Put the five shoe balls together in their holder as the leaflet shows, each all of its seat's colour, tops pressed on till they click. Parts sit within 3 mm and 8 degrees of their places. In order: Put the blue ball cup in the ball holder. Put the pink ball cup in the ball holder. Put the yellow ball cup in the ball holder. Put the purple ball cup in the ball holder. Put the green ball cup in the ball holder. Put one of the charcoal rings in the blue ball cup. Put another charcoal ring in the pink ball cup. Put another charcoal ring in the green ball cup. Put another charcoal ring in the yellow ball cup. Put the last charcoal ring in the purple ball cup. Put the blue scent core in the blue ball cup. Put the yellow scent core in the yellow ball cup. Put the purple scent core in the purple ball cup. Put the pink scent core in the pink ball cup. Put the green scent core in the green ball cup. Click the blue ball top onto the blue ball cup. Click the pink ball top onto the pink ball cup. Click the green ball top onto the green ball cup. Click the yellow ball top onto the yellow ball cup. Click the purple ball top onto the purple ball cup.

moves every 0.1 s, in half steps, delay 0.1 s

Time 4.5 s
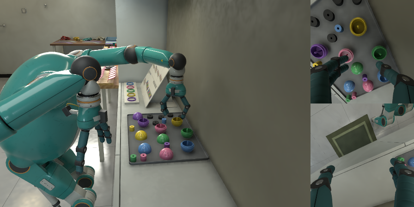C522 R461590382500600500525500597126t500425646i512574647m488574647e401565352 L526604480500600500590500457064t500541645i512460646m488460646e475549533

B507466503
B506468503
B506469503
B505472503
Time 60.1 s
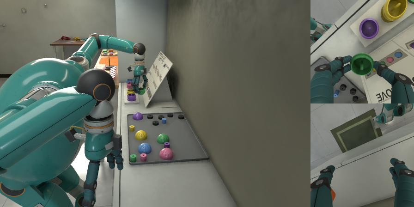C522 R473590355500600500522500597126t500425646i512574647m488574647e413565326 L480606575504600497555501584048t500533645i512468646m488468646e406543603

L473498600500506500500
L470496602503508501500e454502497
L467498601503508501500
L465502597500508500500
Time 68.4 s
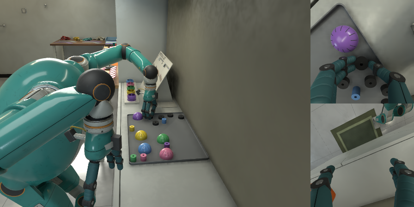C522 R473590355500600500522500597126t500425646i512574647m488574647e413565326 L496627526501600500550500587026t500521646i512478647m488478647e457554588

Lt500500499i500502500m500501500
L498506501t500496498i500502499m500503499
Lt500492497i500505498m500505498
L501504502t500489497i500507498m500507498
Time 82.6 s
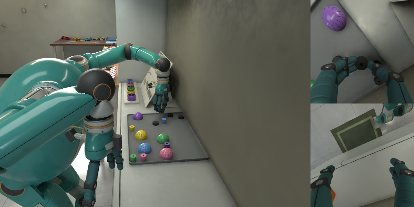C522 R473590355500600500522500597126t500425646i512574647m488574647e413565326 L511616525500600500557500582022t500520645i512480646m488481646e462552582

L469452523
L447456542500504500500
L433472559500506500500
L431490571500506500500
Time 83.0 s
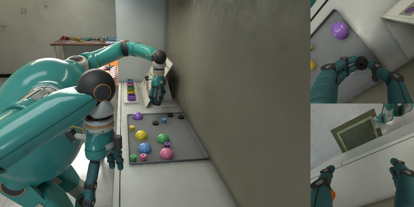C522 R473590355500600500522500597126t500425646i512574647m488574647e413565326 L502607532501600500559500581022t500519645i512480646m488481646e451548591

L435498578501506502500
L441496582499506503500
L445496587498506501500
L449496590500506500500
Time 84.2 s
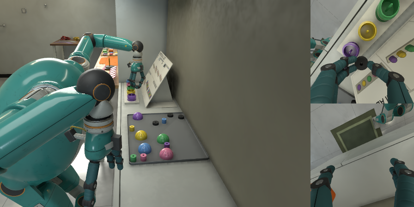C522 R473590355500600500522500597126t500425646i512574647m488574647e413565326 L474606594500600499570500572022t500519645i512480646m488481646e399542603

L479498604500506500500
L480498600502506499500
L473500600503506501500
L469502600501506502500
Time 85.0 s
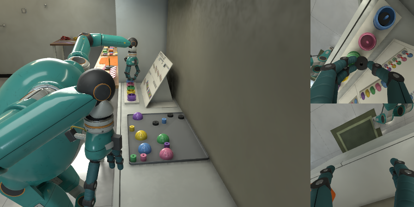C522 R473590355500600500522500597126t500425646i512574647m488574647e413565326 L461607636500600498576501565022t500519645i512480646m488481646e395542602

L489514520
L498504505
hold
hold
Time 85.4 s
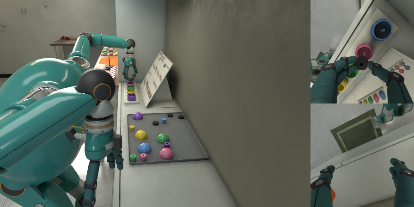C522 R473590355500600500522500597126t500425646i512574647m488574647e413565326 L459610640500600499576501565022t500519645i512480646m488481646e395542602

L500500500500502500500
hold
hold
hold
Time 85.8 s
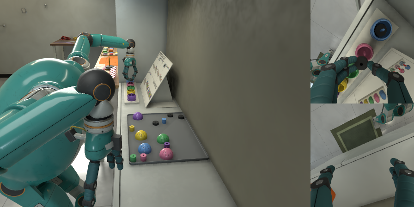C522 R473590355500600500522500597126t500425646i512574647m488574647e413565326 L459610640500600499577501564022t500519645i512480646m488481646e395542602

L498500505
L497502512
L496508515
L498512514
L501512511
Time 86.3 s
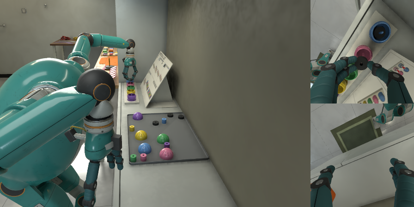C522 R473590355500600500522500597126t500425646i512574647m488574647e413565326 L458611642500600498576501564022t500519645i512480646m488481646e396542603

L502510505
L501510502
L500514500
L499516498
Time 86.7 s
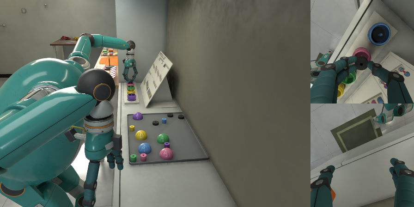C522 R473590355500600500522500597126t500425646i512574647m488574647e413565326 L458613643500600499576501564022t500519645i512480646m488481646e397543603

L499516498
L498510501
hold
hold
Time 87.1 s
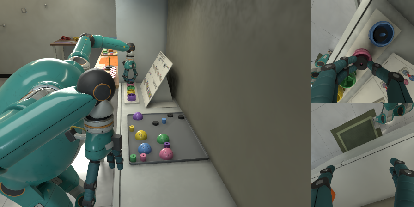C522 R473590355500600500522500597126t500425646i512574647m488574647e413565326 L458616643500600498576501564022t500519645i512480646m488481646e397543603

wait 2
L502500499t500493498i500505499m500506498
L502498499t500498500i500502500m500502500
Lt500501500i500499500m500499500
L500496500t500502500i500498500m500498500
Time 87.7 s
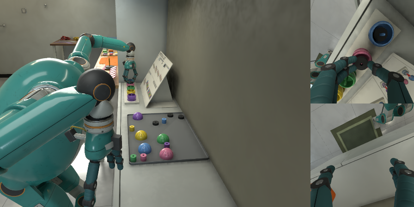C522 R473590355500600500522500597126t500425646i512574647m488574647e413565326 L458616643500600499576501564024t500521646i512479646m488480647e398543603

L498488501t500503500i500496500m500497500
L501476497t500504500i500495500m500496500
L513464485t500506500i500494500m500494500
L527458468i500497500
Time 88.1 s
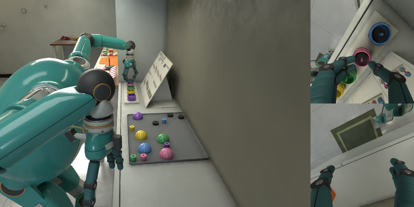C522 R473590355500600500522500597126t500425646i512574647m488574647e413565326 L459611642500600499577501564033t500525646i512475646m488476647e397542603

L541466441i500498500
L551480419
L550492407e511508504
L543496401
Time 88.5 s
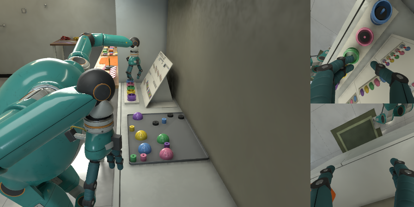C522 R473590355500600500522500597126t500425646i512574647m488574647e413565326 L469606626500600499576501564038t500528646i512473646m488473647e398542603

L533500399500500500500
L522506400
L517502398
L512496398
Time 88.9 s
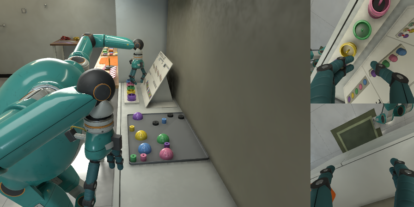C522 R473590355500600500522500597126t500425646i512574647m488574647e413565326 L475606603500600500576500564038t500528646i512473646m488473647e400542603

L510496397
L511498394
L513500395
L518502395
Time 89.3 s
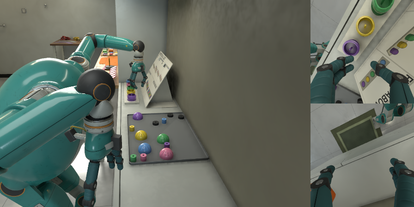C522 R473590355500600500522500597126t500425646i512574647m488574647e413565326 L478605580500600500576500564038t500528646i512473646m488473647e407543603

L522502395
L529500394500500500500e582504491
L538500397
L549500401
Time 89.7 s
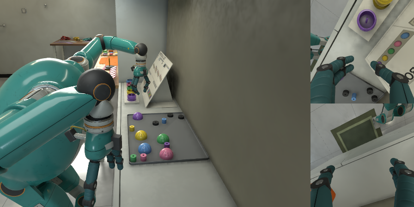C522 R473590355500600500522500597126t500425646i512574647m488574647e413565326 L484605556500600500577500564038t500528646i512473646m488473647e425544602

L563504412
L579504427
L590500441
L593498453
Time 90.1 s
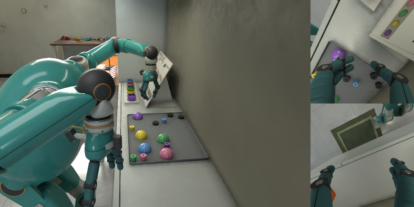C522 R473590355500600500522500597126t500425646i512574647m488574647e413565326 L501606539499600500576500565038t500528646i512473646m488473647e448547592

L596502465
L596510474e569508444
L578534484
L558556491
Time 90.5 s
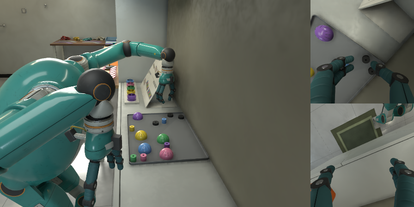C522 R473590355500600500522500597126t500425646i512574647m488574647e413565326 L521609533499600500576501565038t500528646i512473646m488473647e463550581

L531560497
L508548498
L500526500
hold
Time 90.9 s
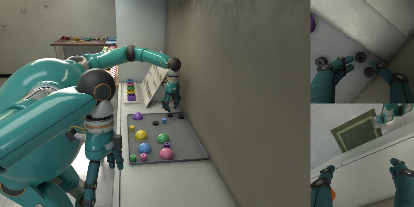C522 R473590355500600500522500597126t500425646i512574647m488574647e413565326 L525619532500600500576500564038t500528646i512473646m488473647e466555579

L500500500
hold
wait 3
L496518500
L492534497
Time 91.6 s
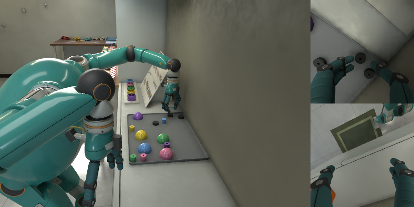C522 R473590355500600500522500597126t500425646i512574647m488574647e413565326 L525620532500600500576500564038t500528646i512473646m488473647e466556579

L495534498
L499524498
L499514498
hold
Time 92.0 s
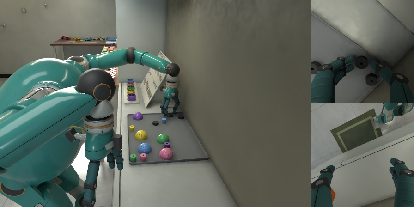C522 R473590355500600500522500597126t500425646i512574647m488574647e413565326 L524626532500600500576500564038t500528646i512473646m488473647e466559579

hold
hold
L498502501t500494500i500504500m500505500
hold
L500502500i500504500m500505500
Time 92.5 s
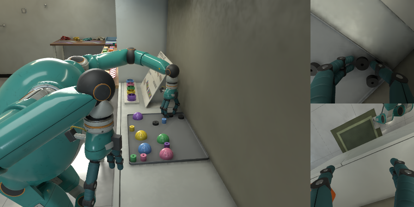C522 R473590355500600500522500597126t500425646i512574647m488574647e413565326 L523627532500600500576500564032t500524646i512475646m488476647e466559579

L499504498t500494500i500504500m500505500
Lt500494500i500504500m500505500
L499504498i500504500m500505500
Lt500500499i500504500m500500499
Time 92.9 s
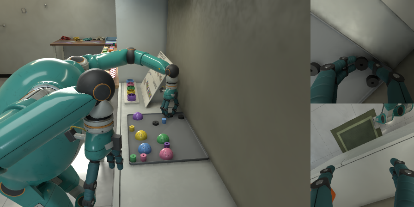C522 R473590355500600500522500597126t500425646i512574647m488574647e413565326 L523627532500600500576500564025t500521646i512479646m488478647e466559579

Li500504500m500500499
Li500504500
L500502500t500495499i500501500m500504500
L500490500t500490498i500503499m500507499
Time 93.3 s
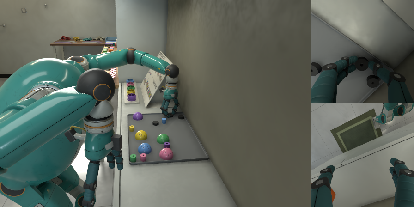C522 R473590355500600500522500597126t500425646i512574647m488574647e413565326 L523627532500600500576500564025t500522645i512481647m488478646e466559579

L500476500t500487497i500505498m500509498
L499462498t500492498i500504498m500507498
L499458498i500505498
L502472499
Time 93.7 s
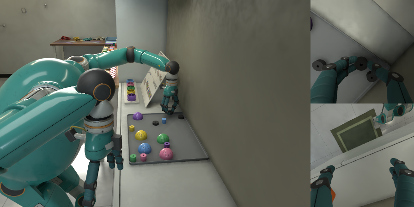C522 R473590355500600500522500597126t500425646i512574647m488574647e413565326 L523620531500600500576500564022t500519646i512481646m488479647e466556579

L500492500m500508498
hold
hold
L500476500t500492497m500508497
L494452501
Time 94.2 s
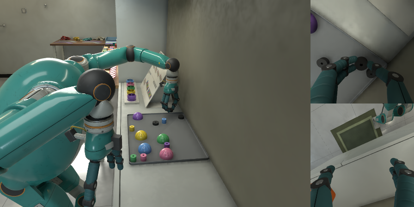C522 R473590355500600500522500597126t500425646i512574647m488574647e413565326 L523618531500600500576500564022t500519646i512481646m488479647e466555579

L468444508i500506498m500509497
L439448517
L417466525e441472549
L407486532t500491497e427478553
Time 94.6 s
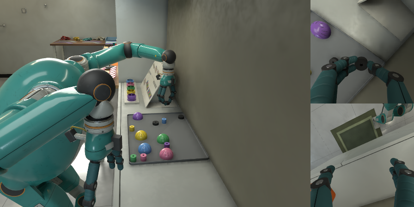C522 R473590355500600500522500597126t500425646i512574647m488574647e413565326 L514606534501600500576500565022t500519645i512481646m488479647e457549586

L406498541i500506498m500509497
L413502551t500490497
L422502564
L429504576
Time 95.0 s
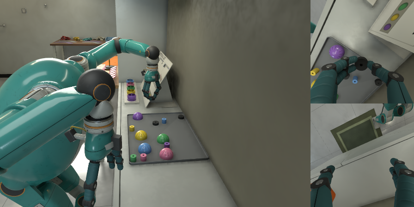C522 R473590355500600500522500597126t500425646i512574647m488574647e413565326 L494606544501600500576500564022t500519646i512481646m488479646e437546598

L439504587498500501500
L449502596
L456502601
L462500603
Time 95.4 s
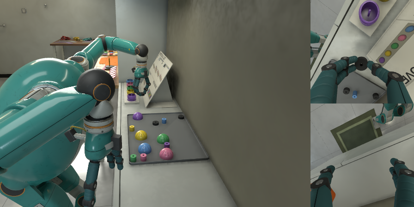C522 R473590355500600500522500597126t500425646i512574647m488574647e413565326 L481606564501600499576500564022t500519646i512481646m488479646e414544603

L469498605
L475498604
L477500603
L479500602500500500500e461500496
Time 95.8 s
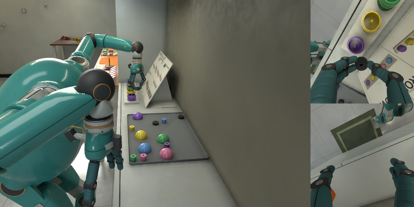C522 R473590355500600500522500597126t500425646i512574647m488574647e413565326 L474606587501600498576501564022t500519646i512481646m488479646e400542603

L474498602e468502497
L469498600500500500500e470500496
L466502593
L465510582
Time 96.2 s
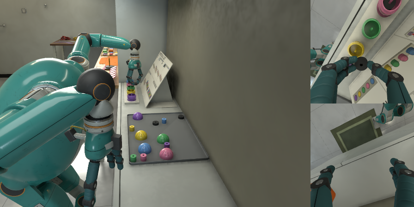C522 R473590355500600500522500597126t500425646i512574647m488574647e413565326 L468606609501600497576501565022t500519646i512481646m488479646e393542602

L472516559
L479520536
L490514516
hold
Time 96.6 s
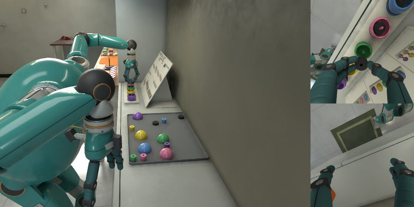C522 R473590355500600500522500597126t500425646i512574647m488574647e413565326 L462610621500600498576501565022t500519646i512481646m488479646e391541601

hold
L500498500
hold
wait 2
L495506509
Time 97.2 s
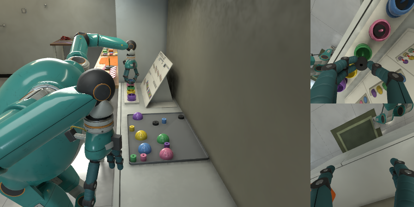C522 R473590355500600500522500597126t500425646i512574647m488574647e413565326 L462610621501600498576501565022t500519646i512481646m488479646e391541601

L492512517
L493514514
L498512505
L500512500
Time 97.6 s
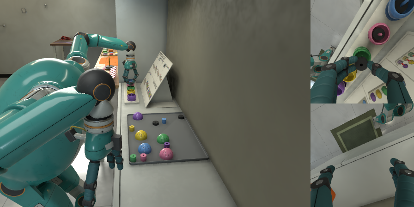C522 R473590355500600500522500597126t500425646i512574647m488574647e413565326 L461612624501600498576501565022t500519646i512481646m488479646e391541601

L501514497
L499516498
L499516498
L499512498
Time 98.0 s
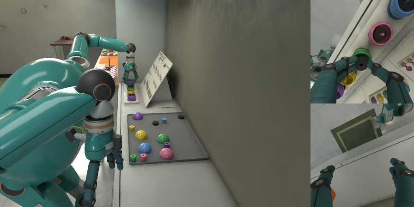C522 R473590355500600500522500597126t500425646i512574647m488574647e413565326 L461615623500600498576501565022t500519646i512481646m488479646e391541601

hold
hold
L499500498498500501500t500493498i500504499m500508498
L499498498t500498499i500501500m500503499
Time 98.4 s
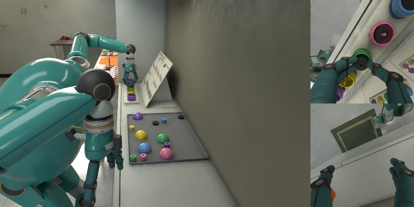C522 R473590355500600500522500597126t500425646i512574647m488574647e413565326 L461616623500600498576501565022t500520646i512481646m488479646e391541601

Lt500501500i500499500m500499500
L501496497t500502500i500498500m500498500
L501486497t500503500i500496500m500496500
L503476497t500504500i500495500m500495500
